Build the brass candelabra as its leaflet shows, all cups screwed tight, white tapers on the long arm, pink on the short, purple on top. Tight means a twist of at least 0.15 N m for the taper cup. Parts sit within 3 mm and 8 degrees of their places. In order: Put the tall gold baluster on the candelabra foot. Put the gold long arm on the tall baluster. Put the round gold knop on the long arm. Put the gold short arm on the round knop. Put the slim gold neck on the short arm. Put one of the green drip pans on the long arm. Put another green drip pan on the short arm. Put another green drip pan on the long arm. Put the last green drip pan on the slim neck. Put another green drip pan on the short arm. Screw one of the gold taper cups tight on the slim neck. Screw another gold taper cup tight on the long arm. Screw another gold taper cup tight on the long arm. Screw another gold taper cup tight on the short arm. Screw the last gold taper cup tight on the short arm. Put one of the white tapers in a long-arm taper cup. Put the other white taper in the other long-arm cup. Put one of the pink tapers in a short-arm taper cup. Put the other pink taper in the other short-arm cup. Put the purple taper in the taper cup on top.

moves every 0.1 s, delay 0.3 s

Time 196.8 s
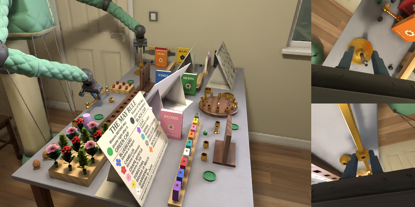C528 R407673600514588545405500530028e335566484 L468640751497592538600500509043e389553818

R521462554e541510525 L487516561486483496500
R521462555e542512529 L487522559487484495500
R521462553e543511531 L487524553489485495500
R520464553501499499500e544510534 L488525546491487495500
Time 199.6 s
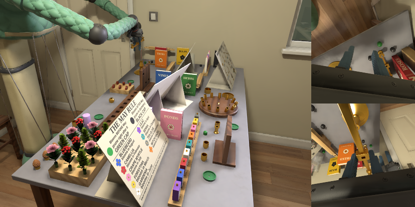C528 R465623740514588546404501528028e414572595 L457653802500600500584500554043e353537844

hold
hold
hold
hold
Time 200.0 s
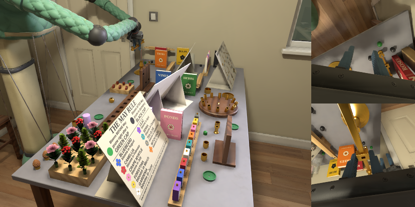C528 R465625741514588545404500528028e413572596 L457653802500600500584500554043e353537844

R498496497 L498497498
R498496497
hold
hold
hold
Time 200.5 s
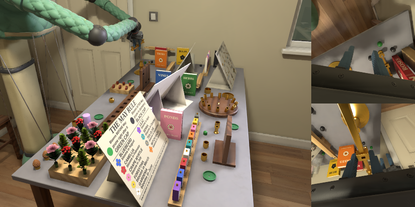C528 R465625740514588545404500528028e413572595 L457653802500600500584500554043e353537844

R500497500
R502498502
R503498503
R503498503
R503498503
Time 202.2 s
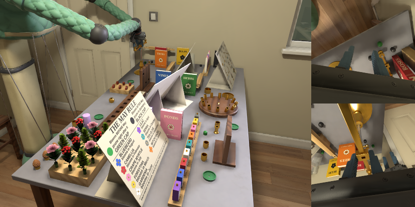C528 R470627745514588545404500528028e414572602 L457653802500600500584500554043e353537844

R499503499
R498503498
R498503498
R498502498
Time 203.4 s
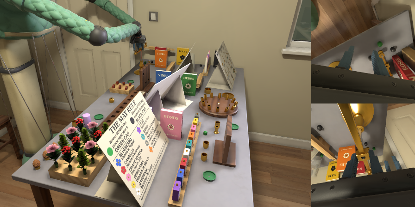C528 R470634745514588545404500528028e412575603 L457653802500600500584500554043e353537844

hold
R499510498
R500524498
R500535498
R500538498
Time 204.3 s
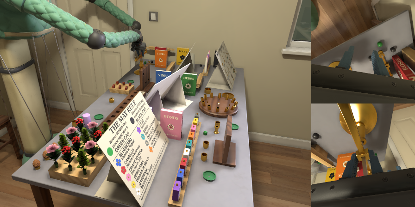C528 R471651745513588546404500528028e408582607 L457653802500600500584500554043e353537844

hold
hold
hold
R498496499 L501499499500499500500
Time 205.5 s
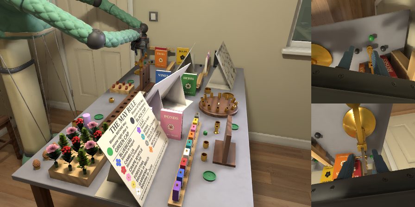C528 R467641734506588547401501512043e410577593 L477659802500600499553501584043e367549835

R477492436500473501500 L503507501500494500500e513509488
R476494435500472501500
R477496434500471501500
R478497433500470501500
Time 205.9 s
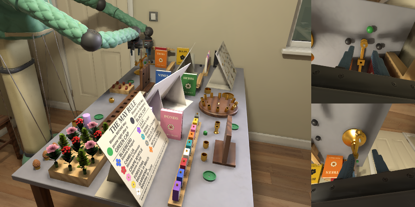C528 R459636712493588546401501483043e410574574 L484665802500600500536500593043e372553831

R477497432500470501500
R477498430499470501500 L499498500
R477499431499470501500
R477500431500469501500
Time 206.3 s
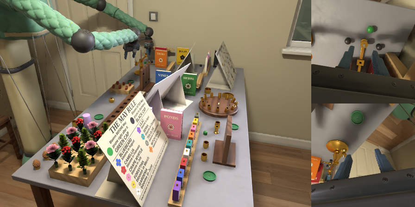C528 R449635681473588538420501441055e404569549 L484666802500600499535501594043e373554830

R478503432500470500500
R478506434500471500500
R477510432499471501500
R478514435499473501500
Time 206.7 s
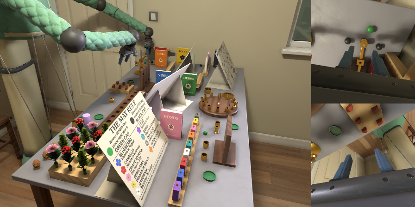C528 R440635654460588524451501413055e398564533 L484665802500600500535501594043e372554830

R480518437499475500500
R482523440499476500500
R485530446499478501500
R488536456500481501500
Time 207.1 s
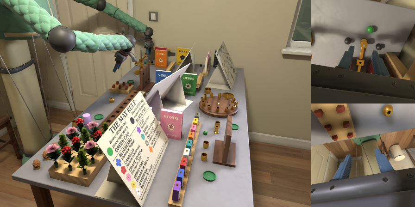C528 R432640630454588509483501401055e392561522 L484665802500600500535501594043e372554830

R491538468500485500500
R495535481500489500500
R497527491499492500500
R498518496499495499500
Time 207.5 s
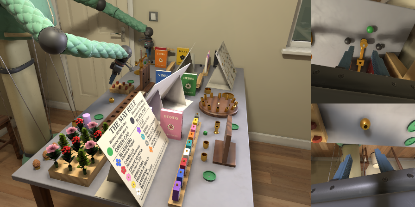C528 R427653610453588495513501401055e385561514 L484665803500600500535501594043e373554830

R498509498
R498503498
hold
hold
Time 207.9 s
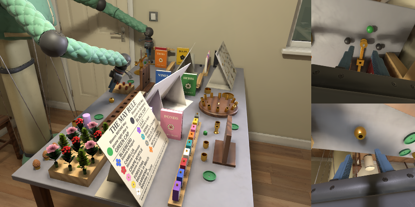C528 R426664606454588489523500403055e385564516 L484666803500600499535501594043e373554830

L499498499
hold
R500499500
hold
R499499500
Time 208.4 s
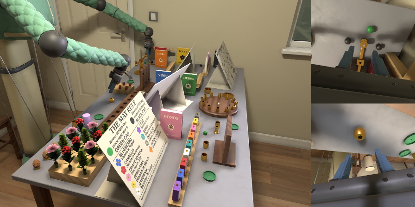C528 R425664606454588489523500403055e384565516 L484665802500600500535500594043e373554830

hold
hold
R500510499e506504510 L500509499501498499500
R500522499 L502521500501495499500
R500531499 L501531500500494500500
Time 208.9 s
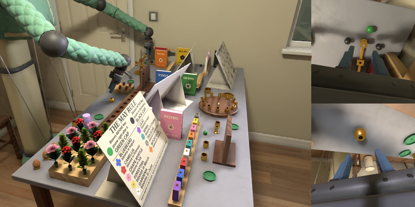C528 R426665607454588489523500403055e384565516 L484666803500600500535501594043e373554830

R500533499 L500532500500495500500
R500528499 L499528499
R499522500 L498521499
R499514500 L498513499
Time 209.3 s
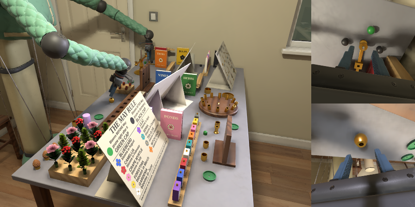C528 R426675606454588489523500403055e385570520 L485676803500600500529500596043e375560825

R499508500 L498507499
L499502498
hold
hold
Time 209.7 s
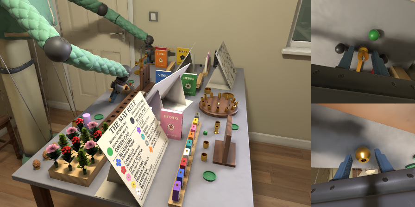C528 R426683606454588489523500403055e385573523 L485685803500600500528500596043e376564823

R499499499500500500472 L499498500500500500472
hold
hold
L499497499
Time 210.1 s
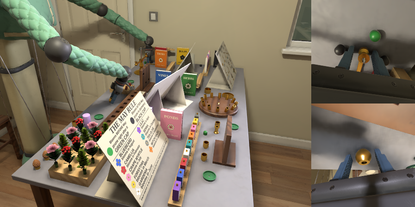C528 R426684607454588489523500403055e385573523 L485685803500600500528500596043e376565822

hold
hold
hold
hold
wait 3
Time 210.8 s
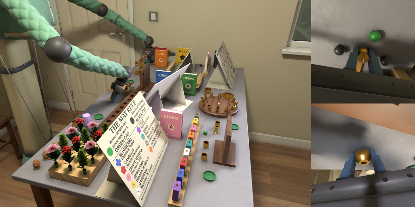C528 R426684607454588489523500403036e385573523 L485685803500600500528500596024e376565822

hold
R499486500 L499487500
R499472501 L497478500
R501458505501503500500 L487474500500498499500
R502452513501507500500 L474478499500494499500
R506450528500512500500 L465485500500489499500e483487517
R511453544500515501500 L461493500499486499500
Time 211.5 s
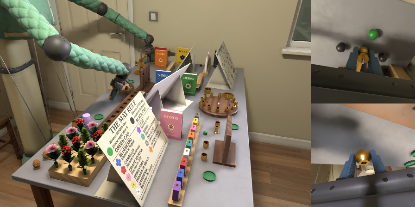C528 R427675608454588490521500402036e385569520 L483680803500600500527500596024e374561826

R516462554500518501500 L463502501499487500500
R519468559500520500500 L467508501500490500500
R520473562500522500500 L477514500500494501500
R519475563501522500500 L488517499
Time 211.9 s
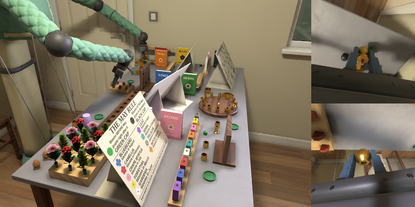C528 R431656624453588500501500400036e390566524 L468676803501600500510500599024e364555834

R519478563501523500500e521505540 L497515499
R521479563500524500500 L498509499500500501519
R522481565500525499500 L499502499
R522483567501525499500 L499497499
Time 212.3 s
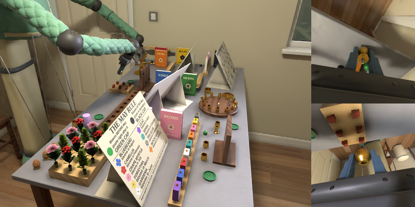C528 R440646651455588514469500405036e398568537 L463684803501600500505500600024e362556835

R521484564501525499500 L500485499
R521483563501525499500 L503473499
R522483563500525499500 L516467499
R521483561500523499500 L530471497
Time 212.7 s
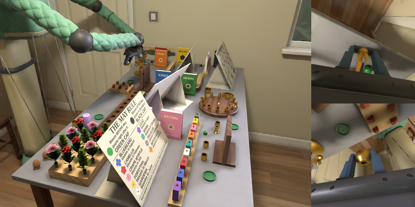C528 R449640675461588527442500419036e404570550 L463684803500600500505500600043e362557834

R523484563501522499500 L539477497
R523485565501522499500 L539484498e531510479
R521485564500520499500 L531489498
R519485558500517499500 L521492498
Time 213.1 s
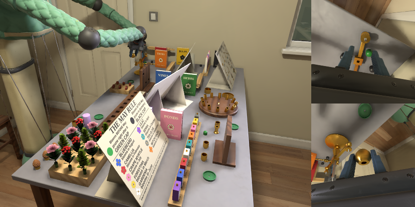C528 R458633701473588539418499443036e410570567 L472673803500600500505500600043e364554835

R516486549500514499500 L509495498
R512488539501511499500 L501496499501500499500
R509490527501507498500
R506492518500504499500
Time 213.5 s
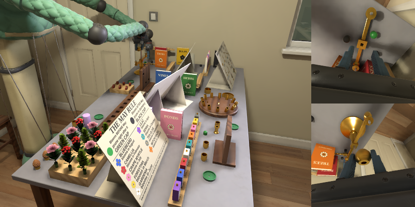C528 R468629727484588544405499467036e415569588 L484670802500600499505501600043e372556829

R504495508500502499500
L500498499
hold
hold
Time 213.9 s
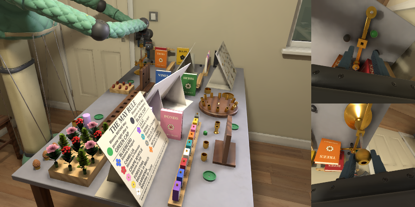C528 R472625738489588546403500476036e417566600 L484669802500600500505500600043e372556829

hold
hold
R498497499 L498498500
R497497499
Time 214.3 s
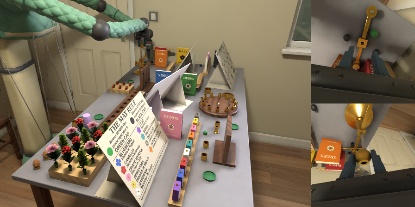C528 R472626739489588546403500477036e417566601 L484669802500600500505500600043e372556829

hold
hold
hold
L499512498500501500500
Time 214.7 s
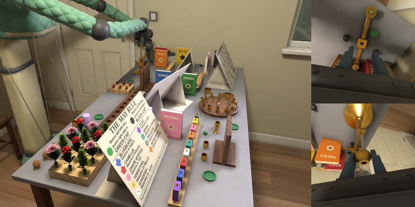C528 R472625739489588546403500476036e417566601 L484669803500600500505500600043e372556829

R499497499 L500526497500503500500
L499532497
L500527498
L499520499
L499511498
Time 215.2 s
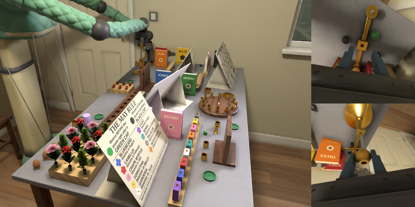C528 R472625739489588546403500477036e417566601 L484677802500600500507500600043e374561826

L498503499
hold
hold
L499498499500500500476
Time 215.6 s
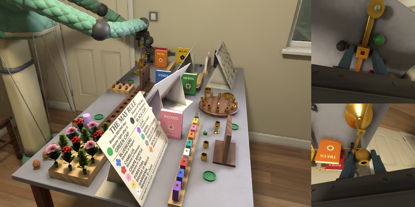C528 R472625739489588546403500476036e417566601 L484685802500600500507500600043e375564823

hold
hold
hold
hold
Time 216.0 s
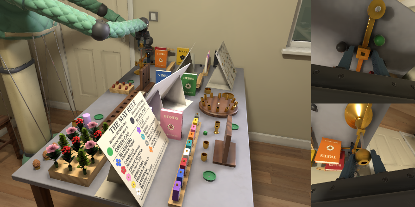C528 R472625739489588546403500476036e417566601 L484685802500600500508500600028e375565823

hold
R498498500
R498497502
R498497504
R498498505
R498499505
R497498504
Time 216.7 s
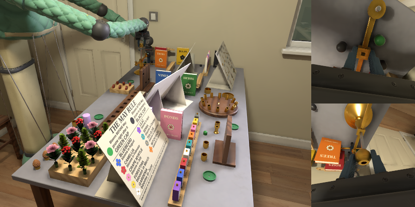C528 R472625739489588546403500476036e417566601 L484685802500600500508500600028e375565823

R497498504
R497498505
R497498505
R497498505
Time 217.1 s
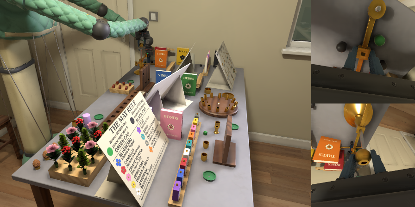C528 R471626742489588546403500477036e417566604 L484685802500600500508500600028e375565823

R498499504
R498500503
R498501502
R497501502
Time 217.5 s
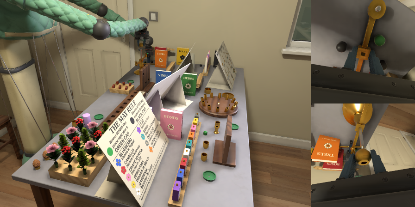C528 R471626744489588546403500476036e417566606 L484685802500600500508500600028e375565823

R497501501
R498502501
R499503500
R499503500
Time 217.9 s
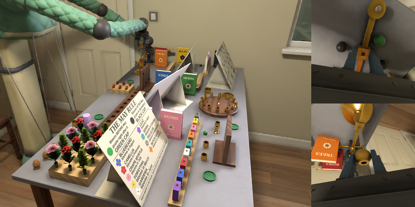C528 R470627746489588546403500477036e416567608 L484685802500600500508500600028e375565823

R499503499
R499504499
R499504498
R498503498
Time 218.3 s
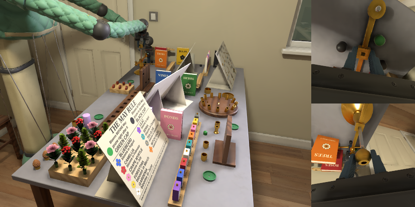C528 R470629746489588546403500476036e416567608 L484685802500600500508500600028e375565823

R498503498
R498503499
R499503499
R499503499
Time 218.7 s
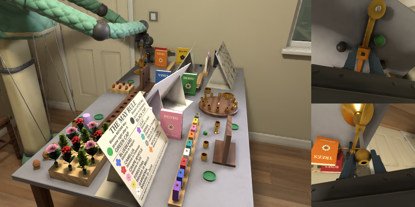C528 R470631746489588546403500476036e415568609 L484685802500600500508500600028e375565823

R498502499
R498500499
hold
hold
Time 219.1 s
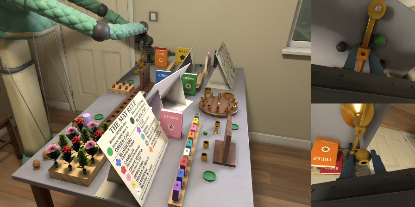C528 R470634746489588546403500476036e415569609 L484685802500600500508500600028e375565823

R499508499
R500520499
R499529499
R499531499
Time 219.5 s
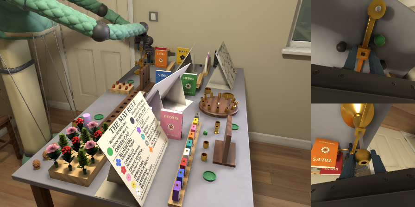C528 R470636746489588546403500476036e414570609 L484685802500600500508500600028e376565823

R500528499
R499521500
R499512499
R499508499500501500515
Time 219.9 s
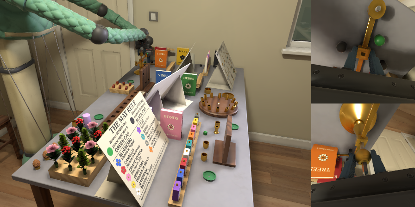C528 R470649746489588546403500476036e411575613 L484685802500600500508500600028e376565823

hold
hold
hold
R499497499 L499496499
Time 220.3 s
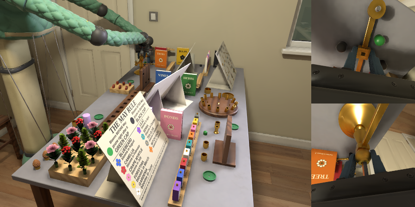C528 R470653746489588546403500477034e410577614 L484685802500600500508500600028e376565823

R498489498 L499485500
R497481494499499499500 L497471500
R494477481498498499500 L492455498e495480512
R490478467496497499500 L485446495
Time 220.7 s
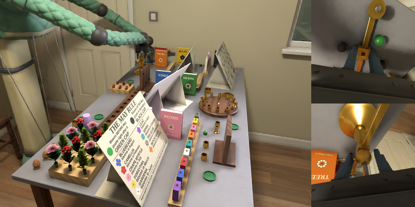C528 R470652746489588546403500477051e410577614 L484684802500600500507500600028e375564824

R486479450493496498500 L476440492
R483481440491494498500 L469440489
R481486434490493497500 L465442489
R481490436489493497500e503487460 L466447490
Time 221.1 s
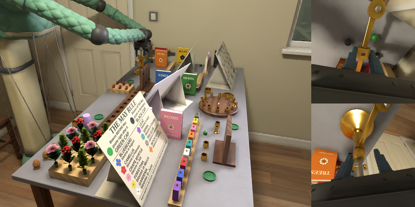C528 R467644734490591540404501473051e414572600 L479664800500600500507500600028e368552833

R482492434488492497500e501486460 L470454492
R483493433488492496500 L474462492
R482493432488492496500 L481472494
R480493431488492496500 L487480496
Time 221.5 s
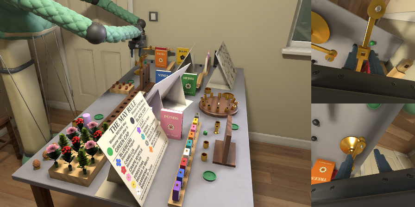C528 R459639708491596525407501464051e415565578 L465643796501600500508500600028e356539843

R481493435490493496500 L494489497
R484494438491494496500
R486496447493496497500
R488496459494497498500 L499497500
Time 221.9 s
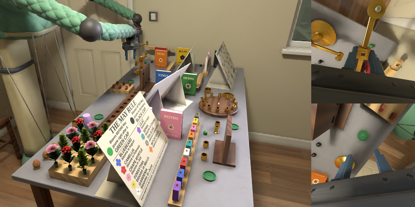C528 R453637684495599511411501455051e414559562 L459636795500600500508500600028e352534845

R490498471496498499500
R493497480498498499500
R496498489
hold
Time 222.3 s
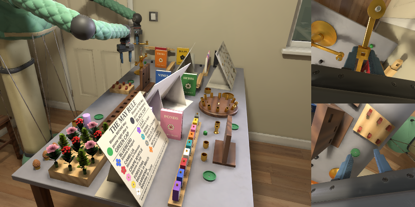C528 R447636663500600501414500450051e410552544 L459635795500600500507500600028e352534846

hold
hold
hold
hold
R499499499
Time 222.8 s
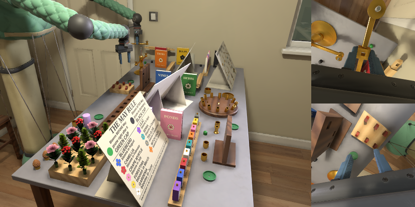C528 R447636660500600501414500449051e409551542 L460635795500600500507500600028e352534846

hold
L499497499
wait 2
B501498503
B504491510
B509480520
R500499497500500500500 B514470531
R500499495 B519461541
